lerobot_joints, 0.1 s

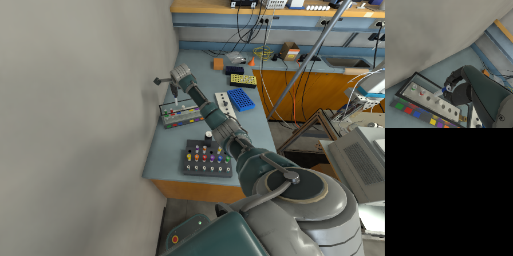R joints 45 22 -19 70 17 -72 21, 719 -254 209, 3 0 -100, 98 -20 3, 6, tips 15 38 124, 23 60 125, 6 58 125, -10 43 56, -22 42 51. Torso joints 911. Base. Head -29 54. Camera 120 -39 743, 52 -28 -81, -48 -88 0
{"j1.pos": 44.6, "j2.pos": 21.7, "j3.pos": -18.7, "j4.pos": 70.0, "j5.pos": 16.7, "j6.pos": -72.1, "j7.pos": 20.8, "grip.pos": 6, "thumb_x.pos": 15.1, "thumb_y.pos": 37.9, "thumb_z.pos": 123.6, "index_x.pos": 23.2, "index_y.pos": 60.2, "index_z.pos": 124.7, "middle_x.pos": 5.7, "middle_y.pos": 57.5, "middle_z.pos": 124.9, "ring_x.pos": -10.1, "ring_y.pos": 43.3, "ring_z.pos": 55.8, "little_x.pos": -22.0, "little_y.pos": 42.1, "little_z.pos": 50.6, "t1.pos": 910.7, "forward.pos": 0.0, "left.pos": 0.0, "turn_left.pos": 0.0, "pan.pos": -28.6, "tilt.pos": 53.7}

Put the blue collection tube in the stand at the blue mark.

{"j1.pos": 45.5, "j2.pos": 21.2, "j3.pos": -18.9, "j4.pos": 67.4, "j5.pos": 16.8, "j6.pos": -70.0, "j7.pos": 19.9, "grip.pos": 0, "thumb_x.pos": 15.3, "thumb_y.pos": 51.3, "thumb_z.pos": 118.8, "index_x.pos": 21.9, "index_y.pos": 52.8, "index_z.pos": 122.4, "middle_x.pos": 5.5, "middle_y.pos": 50.5, "middle_z.pos": 121.8, "ring_x.pos": -10.4, "ring_y.pos": 42.7, "ring_z.pos": 56.0, "little_x.pos": -21.5, "little_y.pos": 41.7, "little_z.pos": 50.9, "t1.pos": 910.7, "forward.pos": 0.0, "left.pos": -0.1, "turn_left.pos": 0.0, "pan.pos": -28.6, "tilt.pos": 53.7}
